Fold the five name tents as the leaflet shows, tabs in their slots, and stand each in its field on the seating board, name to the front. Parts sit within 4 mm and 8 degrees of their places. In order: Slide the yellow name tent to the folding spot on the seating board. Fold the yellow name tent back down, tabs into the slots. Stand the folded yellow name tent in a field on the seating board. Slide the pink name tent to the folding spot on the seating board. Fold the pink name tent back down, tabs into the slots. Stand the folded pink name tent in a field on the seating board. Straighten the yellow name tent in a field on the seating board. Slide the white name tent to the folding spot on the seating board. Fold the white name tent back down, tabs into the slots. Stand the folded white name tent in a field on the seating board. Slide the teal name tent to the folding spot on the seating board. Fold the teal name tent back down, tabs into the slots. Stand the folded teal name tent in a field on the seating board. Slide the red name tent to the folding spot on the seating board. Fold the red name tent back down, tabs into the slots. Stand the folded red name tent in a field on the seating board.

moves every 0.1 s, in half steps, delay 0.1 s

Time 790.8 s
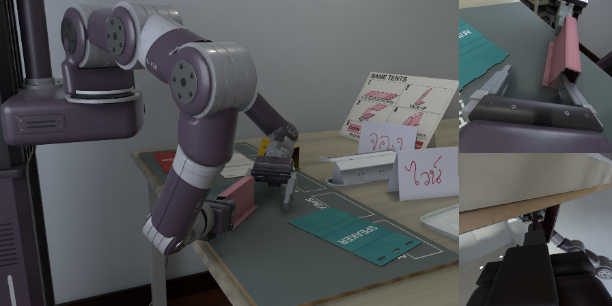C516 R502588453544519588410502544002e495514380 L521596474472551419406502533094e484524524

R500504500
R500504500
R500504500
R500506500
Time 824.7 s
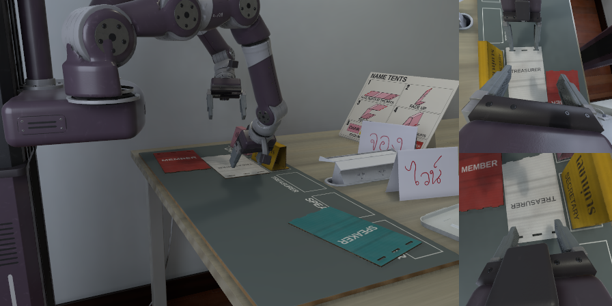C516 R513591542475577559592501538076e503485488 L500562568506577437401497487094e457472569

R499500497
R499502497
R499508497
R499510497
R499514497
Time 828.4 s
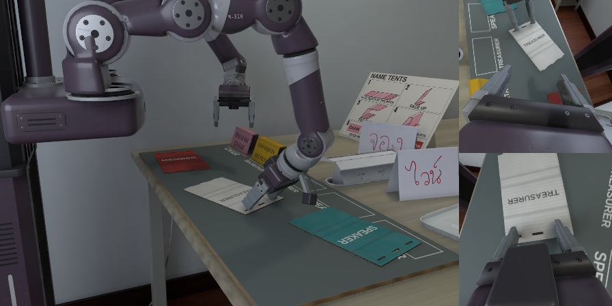C516 R518597482453576544569500573076e521489452 L504564547498569427400498501094e464476562

R472502471498474499500 L505500466494506498500
R472502471500472500500 L503502467494504498500
R471500473500472500500 L501502466494504500500
R469502472500474500500 L502502465494506500500
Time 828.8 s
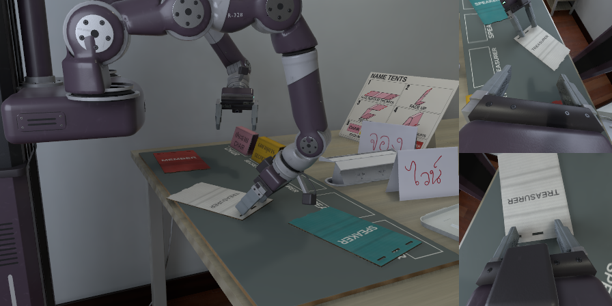C516 R512597476445576534552499586076e520488452 L506564539495565424400498505094e467478558

R470502471500474500500 L502502465494506498500
R471502469500474500500 L504502465494506498500
R476502473498478499500 L502500469494506500500
R477502480498482499500 L503498473494504500500
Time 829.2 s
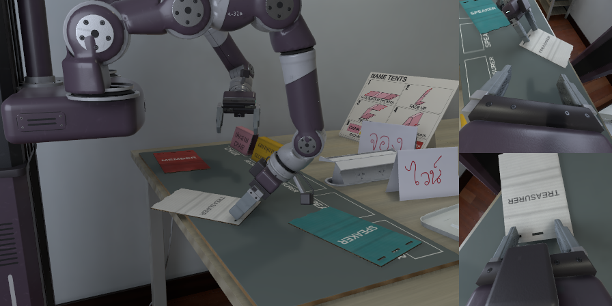C516 R507597471440576525537499593076e520487452 L507565532492562422400499509094e469479556

R482502485499486502500 L501498479496502499500
R487502489499488502500 L499500485
R492502493
L499498497
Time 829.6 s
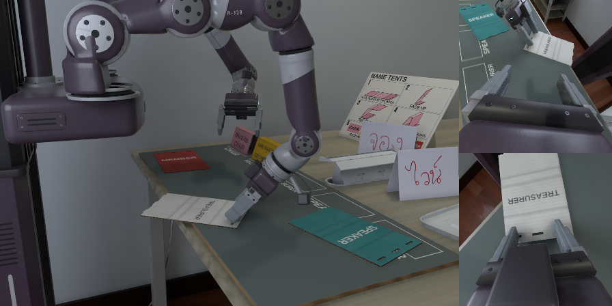C516 R504597467438576518527499596076e520487453 L507565528490560421401499512094e470480554

hold
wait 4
L497500501
hold
hold
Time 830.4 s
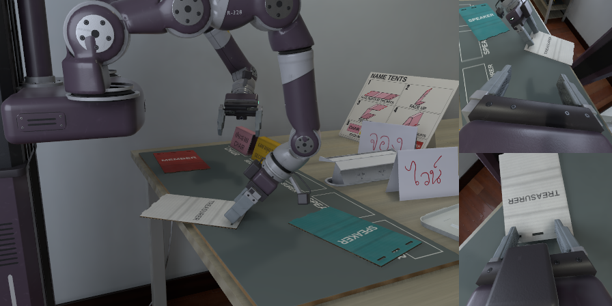C516 R504597467438576518526499596076e520487453 L507565528490560421401499512094e470480554

hold
R495502496498506499500
R496502494498510499500
R494502492498512499500
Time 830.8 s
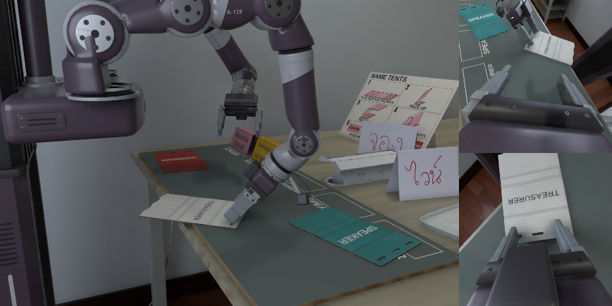C516 R503597466439576519530500596076e520487451 L507565528490560421401499512094e470480554

R494502492500512500500
R496502494500508500500
R499502497500504500500
hold
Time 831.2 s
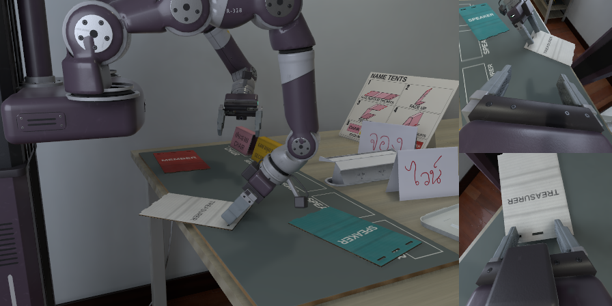C516 R503597465439576522535500594076e520486449 L507565528490560421401499512094e470480554

hold
R499488502
R497472501
R497452497503502497500
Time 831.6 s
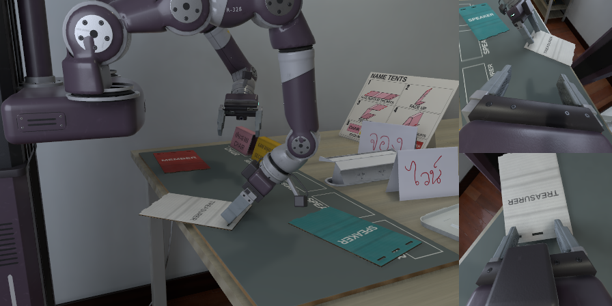C516 R503596465439576523535500594076e520486449 L507565528490560421401499512094e470480554

R496442494506502496460 L499498497
R487450489516504491460 L499500491498502499500
R477464486524506485460 L501502485
R473472480527508482483 L504504476
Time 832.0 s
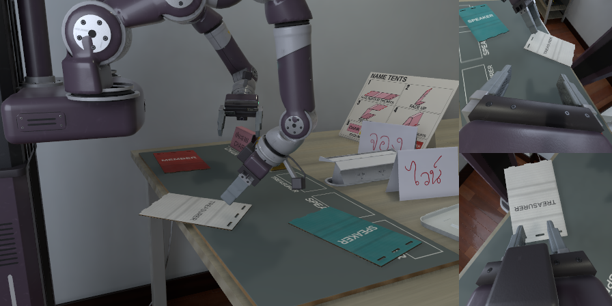C516 R500585463446578533538487592036e517472443 L508566526490559420401500513094e470481554

R474474478528510480500 L507506468498502499500
R473478480530510481500 L511510462
R470480481530508481500 L512514458498502499500
R470478481528508480500 L513512456496502499500
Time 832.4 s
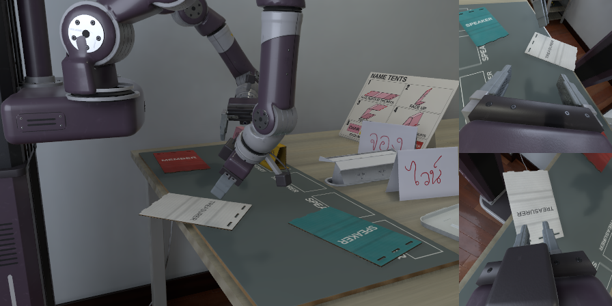C516 R494580459461575553540462583030e514468428 L510568518488558420401500514094e473483550

R473476480528508480500 L511510455496502499500
R474476483528506480500 L511508455496502499500
R474476485528508480500 L509508455498502499500
R473478486528508480500 L509508455498502499500
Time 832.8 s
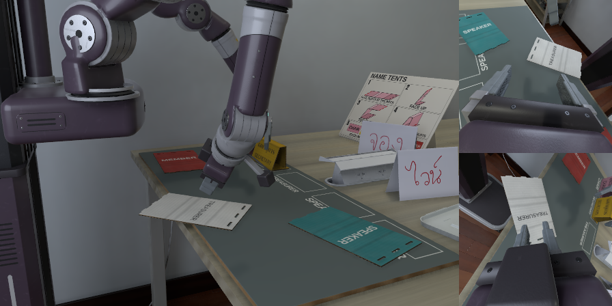C516 R489575455475567570538441571030e508468412 L513570508487557419401500517094e476486544

R470482488530508481500 L508510452496502499500
R466492495530508481500 L509510455496502499500
R461500501528508480500 L511510455496502499500
R459504507527508482500 L511510457496502499500
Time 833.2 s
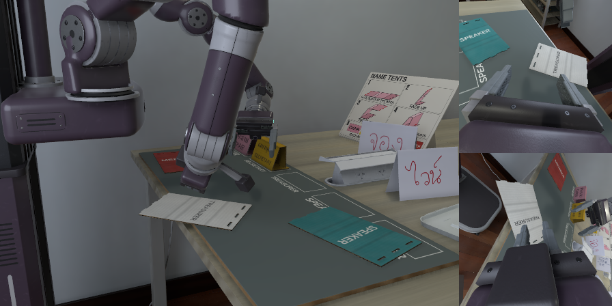C516 R483573453488555583533424556030e503473399 L515573499485555418402501518094e478489540

R457502508527508482500 L509512455496502499500
R457502508528508480500 L511510455496502499500
R457500508528508480500 L511510455496502499500
R459502509528508480500e439582424 L511510455496502499500
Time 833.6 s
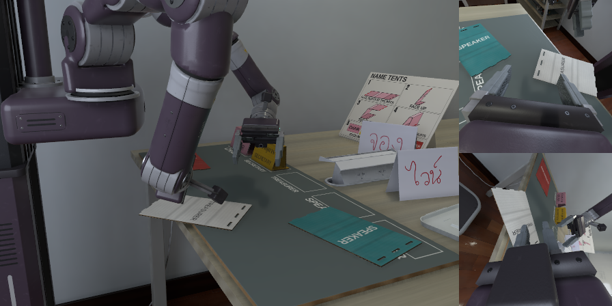C516 R475574455501537593523410536030e492487383 L518575489483553417402502521094e480494534

R459502509528508480500e433584430 L511512457498502499500e505512485
R457502508528506480500 L509518461498502499500
R457502508527506482500 L503526467
R461502510522506484500 L497528478
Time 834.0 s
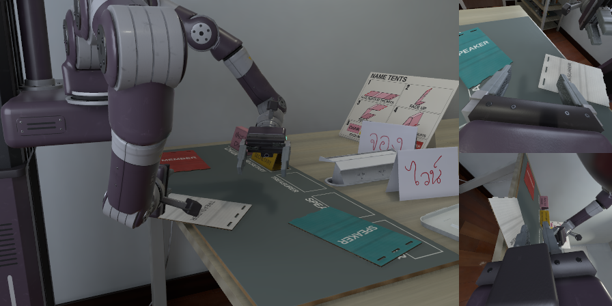C516 R466575456511516598510402515030e476505368 L520579480482552416403502522094e482499529

R467502510519504488500e456532491 L494530485e493534491
R475500506516502491500 L495524490
R480500504511502493500 L496516494
L497506497
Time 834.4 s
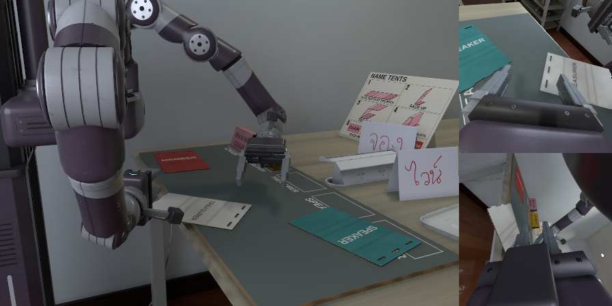C516 R460575458516501599501400501030e460516365 L519585477482551416403502522094e482505527

L498500499
R497500501500498500500
hold
hold
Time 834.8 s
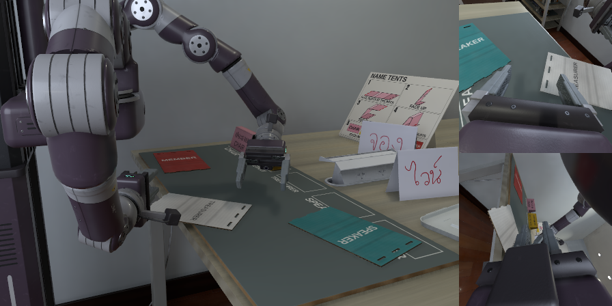C516 R460575458515500599500400500030e457517365 L519585476482552416403502522094e482506526

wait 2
R499498504 L497498503
hold
L499498502
R497500501
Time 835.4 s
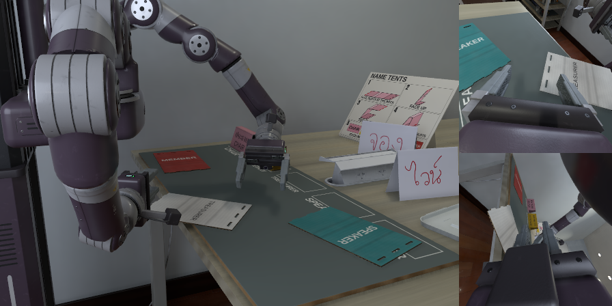C516 R460575458515500599500400500030e458517365 L519585477482552416402502522094e482506527

hold
R497504501 L497502501
R497512501 L499508502
R497522501 L500516500
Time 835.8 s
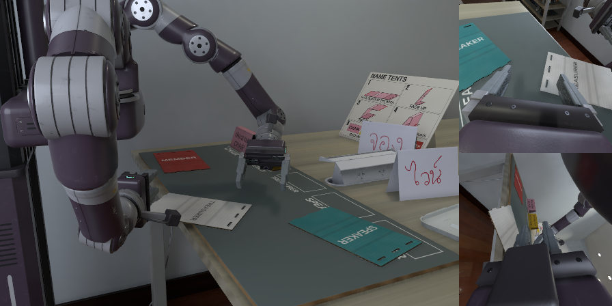C516 R459577458515500599500400500030e457519365 L519586477482552416403502522094e482507527

R497530503500502500500 L496524499
R497542503 L496528499
R497552503 L496528499
R498558506 L496524499500502500500
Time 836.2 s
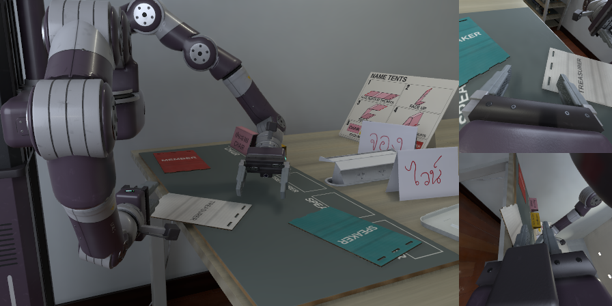C516 R459584458516499599500400499030e456524366 L519591476482551416403502522094e482511526

R499558508 L498516499
R500554513 L500510500
R500548519 L500506500
R502534526498500499488 L499504502
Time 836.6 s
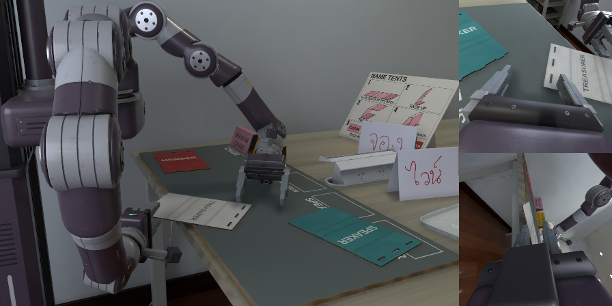C516 R459596460516499599500400499030e456535370 L519595476481551416403502523094e482516526

R503516533 L501502503
R505502535 L502502501
R503498528 L498504499
R500498519 L497504501
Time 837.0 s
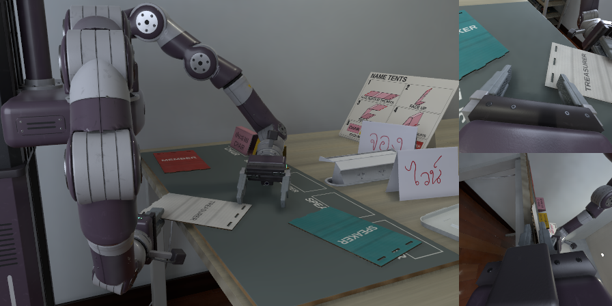C516 R461599468516499599500400499018e462542376 L520596476481551416403502523094e482517526

hold
hold
hold
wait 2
R501498503
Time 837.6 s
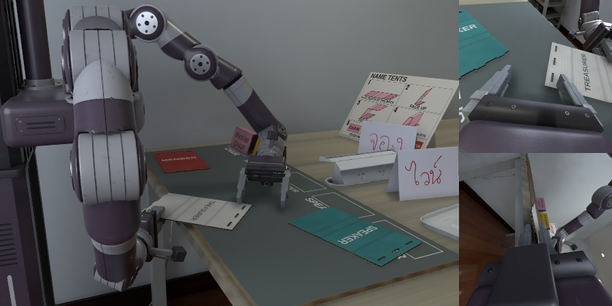C516 R461599468516500599500400500018e462542376 L520596476481551416403501523094e482518526

hold
hold
hold
R498498499500502500491
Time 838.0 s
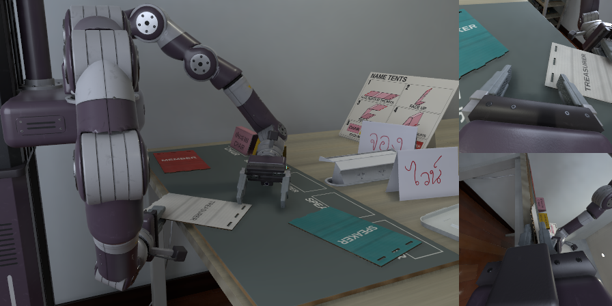C516 R461599469516500599500400500018e463542376 L520596476481551416403501523094e482518526

R499498497500502500482
hold
hold
hold
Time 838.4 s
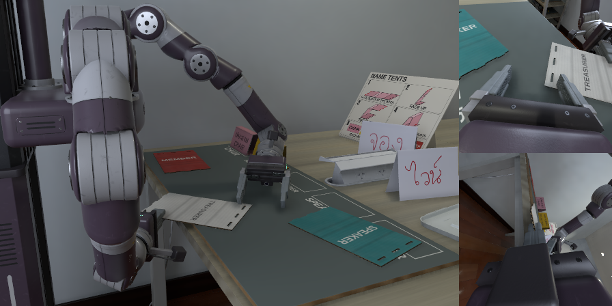C516 R461599468517500599500400499002e462542376 L520596476481551416403501523094e482518526

R497496501501500504500
R497494501503500510500
R497490501506500515500
R498486499508500520500
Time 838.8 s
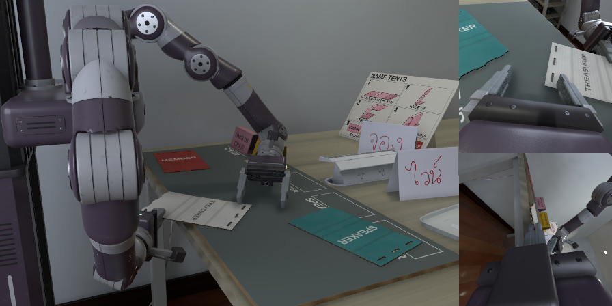C516 R461599468517499599505400498002e461542376 L520596476481551416403501523094e482518526

R498482499510500527500
R499480497511500529500
R501480498512500532500
R503482499512500532500
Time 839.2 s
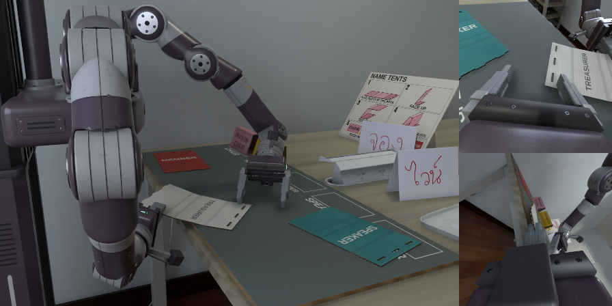C516 R461595468517494598527404490002e461541375 L520596476481551416403501523094e482518526

R504480499512500534500
R504478499512500532500
R506480500512500532500
R509482499512500532500
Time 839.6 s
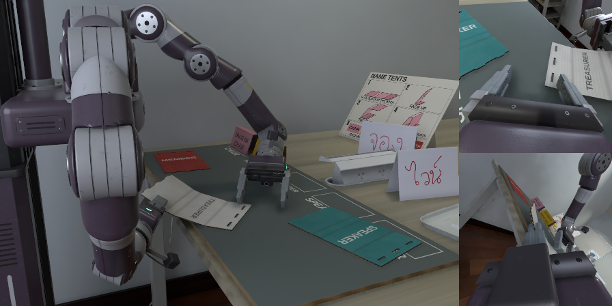C516 R462591468519490598547413482002e462540374 L520596476481551416403501523094e482518526

R509482499512500534500
R509480499512500534500
R509480499512500532500
R511482499512500532500
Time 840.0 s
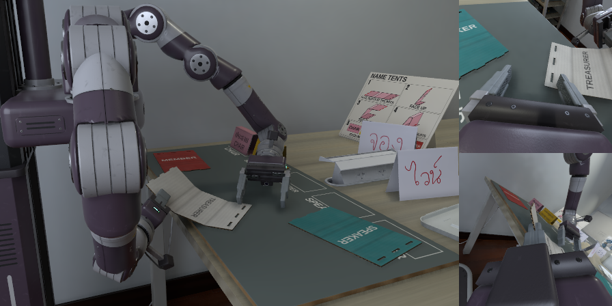C516 R464587467521487597566429476002e463538374 L519596476481551416403501523094e482518526

R511480498512500534500
R511480498512500532500
R514480496512500532500
R516480495512500532500
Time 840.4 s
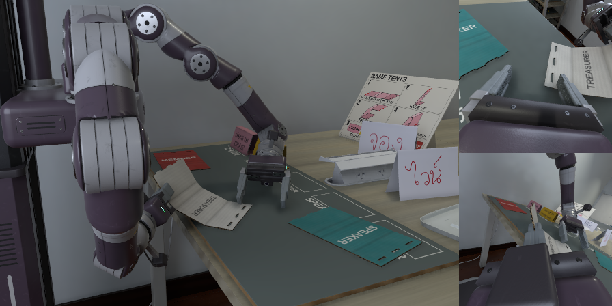C516 R467583466525484595581449470002e464537373 L520596476481551416403501523094e482518526

R516480495512500534500
R519480494512502534500
R519480494512502532500
R519482494512502532500
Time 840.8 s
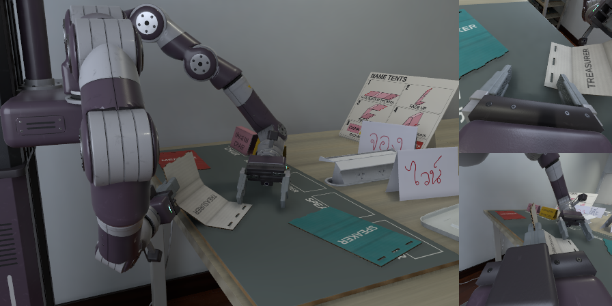C516 R471579464529482594590473467002e467534373 L520596476481551416403501523094e482518526

R521484495512500532500
R522484493512500532500
R524484491512500534500
R524484491512502534500
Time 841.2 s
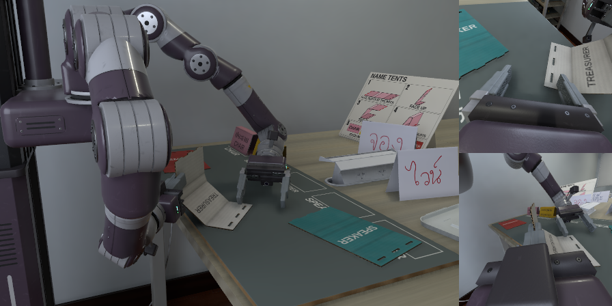C516 R475575463534481592594498466002e471531373 L520596476481551416403501523094e482518526

R526486492512502532500
R527488490512502532500
R527490490512502532500
R527490490512502532500
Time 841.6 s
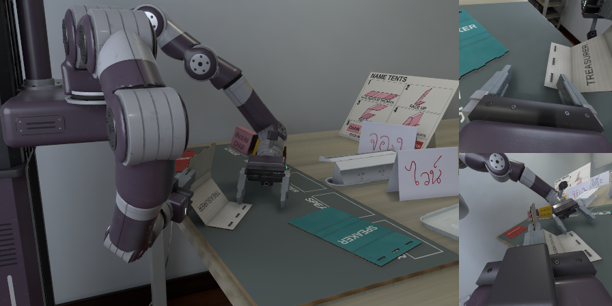C516 R481573461538482591591524466002e475528373 L520596476481551416403501523094e482518526

R529492489512502532500
R533494490512500532500
R533498490512500532500
R531500490512502532500
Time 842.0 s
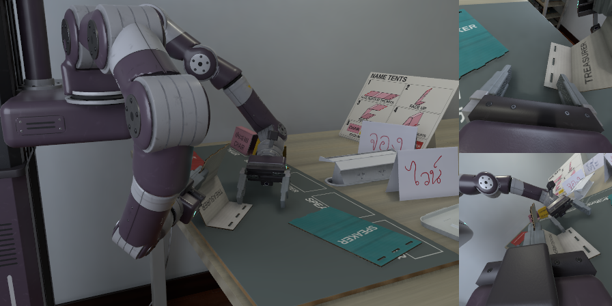C516 R488571458542483589582548470002e481524375 L520596476481551416403501523094e482518526

R529502489512502532500
R529504489512502532500
R529506489512502532500
R527508488512500532500
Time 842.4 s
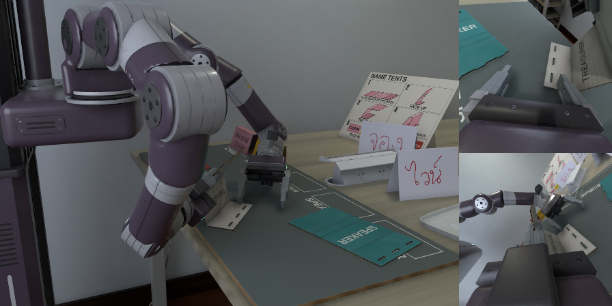C516 R495572456547487587566571476002e488520377 L520596476481551416403501523094e482518526

R527510488512500532500
R523510489511500529500
R513506492507502517500
hold
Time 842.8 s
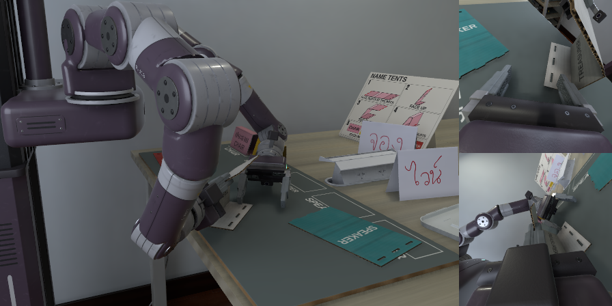C516 R500574454549490586550585482002e491519379 L520596476481551416403501523094e482518526

hold
R496500499
R498502499502500501500
R508506496504500512500
R516512491509500524500
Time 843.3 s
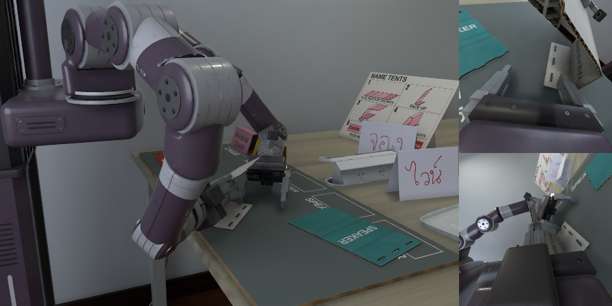C516 R501574453550490586548586482002e491519379 L520596476481551416403501523094e482518526

R521514488511500529500
R521516488512500532500
R513516492512500532500
R506516496512500532500
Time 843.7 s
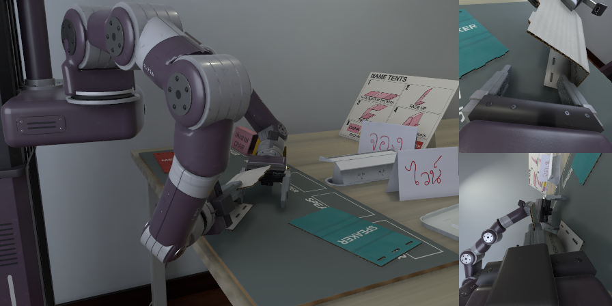C516 R506577452552494585527596490002e493518380 L520596476481551416403501523094e482518526

R501516496512500532500
R499516496512500532500
R499516497512500532500
R498514499510498531500
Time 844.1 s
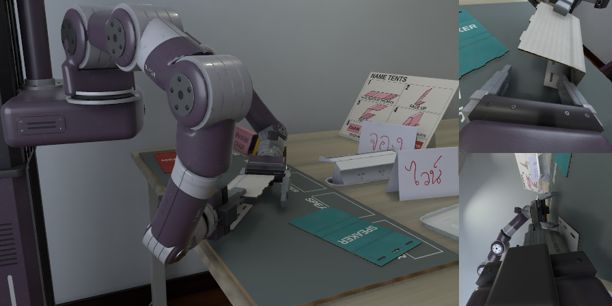C516 R507580451553499585504600499002e494518381 L520596476481551416403501523094e482517526

R498514499510498531500
R497512501512498532500
R496512501512498532500
R493510502512498532500
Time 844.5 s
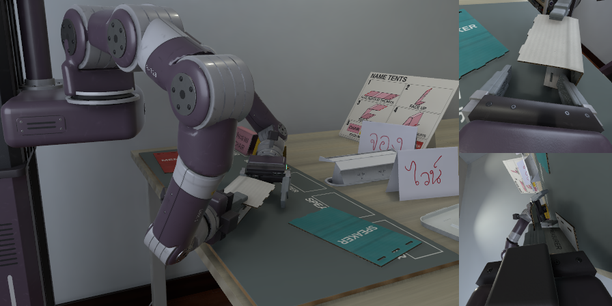C516 R507584451552505585477597509002e494518381 L520596476481551416403501523094e482517526

R493508502512498532500
R493506502512498532500
R495504502512498532500
R495504502512500532500
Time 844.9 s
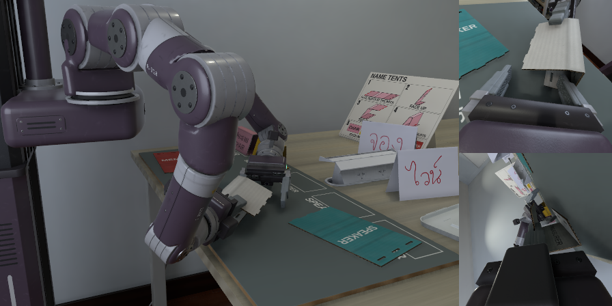C516 R506585451550509586458589516002e495517381 L520596476481551416403501523094e482517526

R496504501514500532500
R494502500514500532500
R493500502512500532500
R493500502512500532500
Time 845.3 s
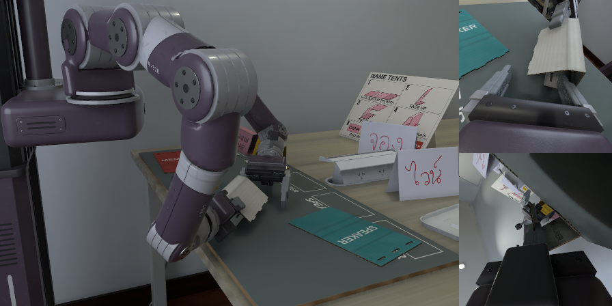C516 R506587451547513587436573524002e496516381 L520596476481551416403501523094e482517526

R493500502513500530500
R493500502511502529500
R492498504511502529500
R490498503513500530500
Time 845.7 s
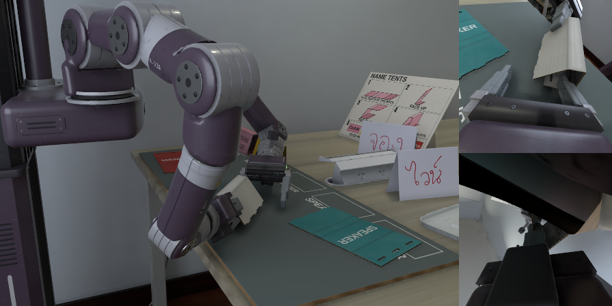C516 R505587452545516588423557528002e496514381 L520596476481551416403501523094e482517526

R490498503513500530500
R493498502513500530500
R492498504513502530500
R492498504513502530500
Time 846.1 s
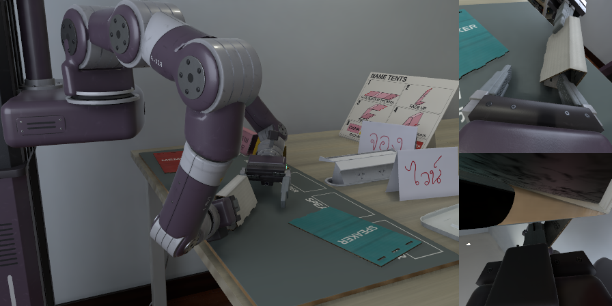C516 R503587452540519590412533533002e497513381 L520596476481551416403501523094e482517526

R492496504514500532500
R494496504513500530500
R494498504512500527500
R494498504511502523500
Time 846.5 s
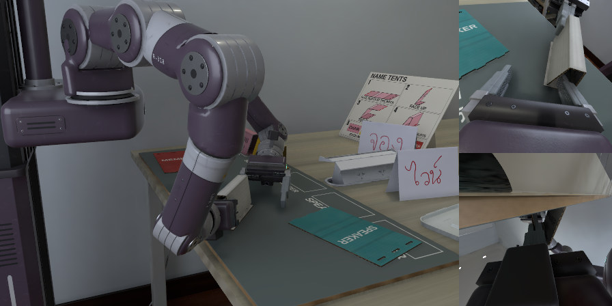C516 R502587453536520591407512534002e498512382 L520596476481551416403501523094e482517526

R494498504509502516500
R495496502507500511500
R497496503504500506500
hold
